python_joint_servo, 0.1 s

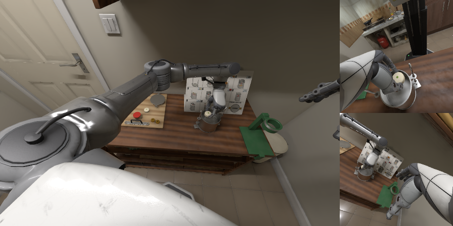R joints 58 82 -20 126 -93 89 -136, 463 -252 422, 0 0 -100, 97 25 0, 104, tips 9 -10 133, 25 112 135, 7 113 135, -11 113 131. L joints 77 21 -68 65 116 -97 -82, 598 4 142, -12 17 -98, 82 57 0, 20, tips 14 -26 134, 17 -74 135, 7 -49 68, -11 -47 60. Torso joints 727. Base. Head 25 51. Camera 125 30 660, 57 27 -78, 43 -90 0
right.servo_j([1.020, 1.428, -0.347, 2.206, -1.615, 1.560, -2.381])
right.gripper.move(0.104)
right.move_thumb(0.009, -0.010, 0.133)
right.move_index(0.025, 0.112, 0.135)
right.move_middle(0.007, 0.113, 0.135)
right.move_ring(-0.011, 0.113, 0.131)
left.servo_j([1.342, 0.360, -1.188, 1.128, 2.017, -1.691, -1.435])
left.gripper.move(0.020)
left.move_thumb(0.014, -0.026, 0.134)
left.move_index(0.017, -0.074, 0.135)
left.move_middle(0.007, -0.049, 0.068)
left.move_ring(-0.011, -0.047, 0.060)
torso.move(0.727)
base.move(0.000, 0.000, 0.000)
head.move(0.440, 0.890)

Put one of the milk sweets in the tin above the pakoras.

left.servo_j([1.313, 0.339, -1.196, 1.096, 1.987, -1.675, -1.459])
left.gripper.move(0.005)
left.move_thumb(0.014, -0.037, 0.132)
left.move_index(0.018, -0.063, 0.132)
left.move_middle(0.007, -0.048, 0.068)
